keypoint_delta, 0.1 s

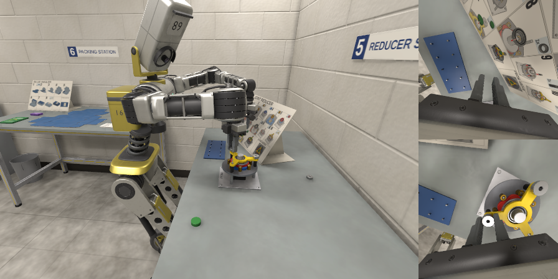R 104 369 805, 0 100 0, 54 0 -84, 24. L 190 337 1014, 0 100 0, 88 0 -48, 18. Base. Camera 485, 0 38 93, 100 -1 0

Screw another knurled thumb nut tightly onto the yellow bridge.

R501500501523500492478500507 L500500500 B500500500
